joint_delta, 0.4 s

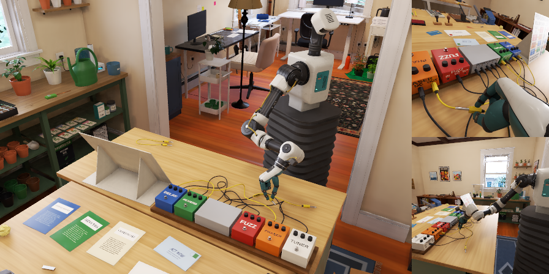R joints -3 41 101 1 -98 124, 365 -552 78, 33 -11 -94, -41 -91 -3, 1, tips 13 34 124, 18 55 126, 6 45 62, -10 42 56, -22 42 51. Torso joints 430. Base. Camera 1299 -1405 1051, -76 43 -48, 49 87 0

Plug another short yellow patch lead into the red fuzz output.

R578472402479432583499t503516494i501484494m500500501r500500500l501499500 B500500500
